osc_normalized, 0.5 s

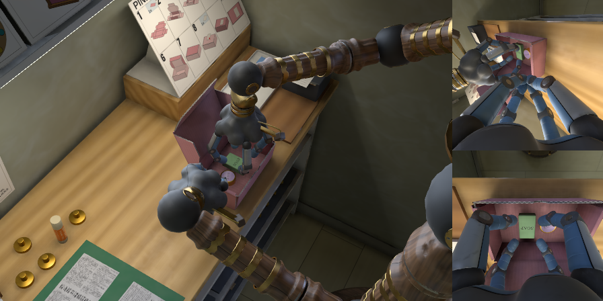R 601 -91 853, 0 0 -100, 69 73 0, 64, tips 0 -43 178, 42 1 177, 2 41 177, -42 -2 177. L 582 87 934, 21 -71 -67, -64 41 -65, 0, tips 0 7 179, 9 -2 181, 0 -11 179, -10 -2 180. Base. Camera 171 737 1983, 32 -56 -77, -85 -53 4

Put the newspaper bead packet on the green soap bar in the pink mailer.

[0.002, 0.003, 0.033, 0.000, 0.000, 0.000, 0.27, 0.000, -0.019, 0.005, 0.023, -0.005, 0.013, -0.006, 0.020, 0.007, -0.020, 0.008, 0.007, 0.000, 0.000, 0.000, 0.000, 0.000, 0.000, 1.00, 0.000, 0.000, 0.000, 0.000, 0.000, 0.000, 0.000, 0.000, 0.000, 0.000, 0.000, 0.000, 0.000, 0.000, 0.000]
